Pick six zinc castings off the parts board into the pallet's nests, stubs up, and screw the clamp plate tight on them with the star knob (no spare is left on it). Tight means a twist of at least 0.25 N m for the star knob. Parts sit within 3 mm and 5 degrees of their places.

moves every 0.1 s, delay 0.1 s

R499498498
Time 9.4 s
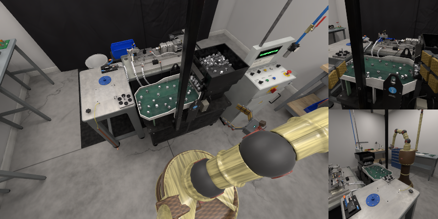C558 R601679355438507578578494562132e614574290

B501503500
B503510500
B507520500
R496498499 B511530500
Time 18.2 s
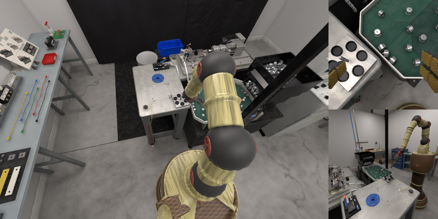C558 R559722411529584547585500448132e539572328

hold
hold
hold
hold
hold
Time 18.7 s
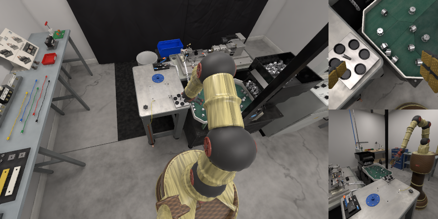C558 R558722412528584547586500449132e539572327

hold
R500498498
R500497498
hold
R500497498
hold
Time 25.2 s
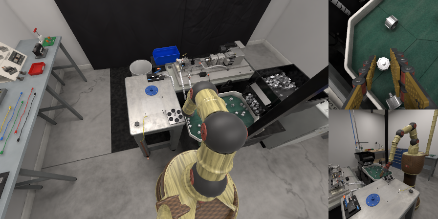C558 R561766405528584546586500448027e540610335

hold
hold
hold
hold
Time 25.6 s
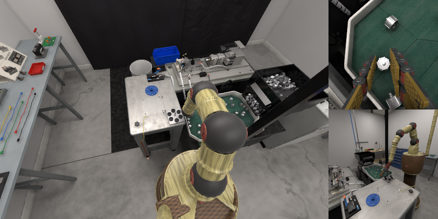C558 R561766405528584546586500448026e540610335

R499492499
R499484498
R498469498
R496458498
R492448499
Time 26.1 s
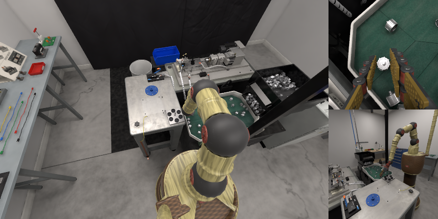C558 R560761405528584547586500449026e540605333

R487446498
R480450498500503500500
R472457497500507500500
R463466497500513500500
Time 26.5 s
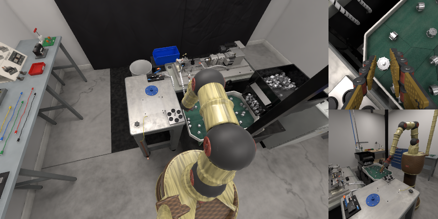C558 R555740405528584547585501448026e536587329

R456473496499517500500
R450479495499519500500
R447483494499518500500
R452487493499515500500
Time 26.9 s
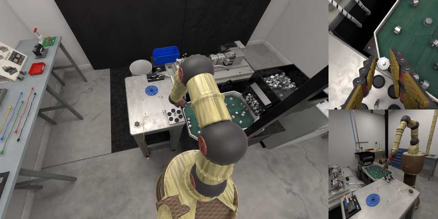C558 R539729404537584540572501431026e523576331

R461492494499512500500
R473498496500507500500
R483503498
R493503499
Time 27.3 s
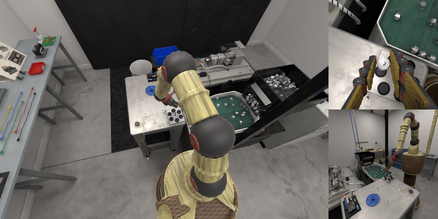C558 R523725403544584532560500420026e511575332

hold
hold
hold
hold
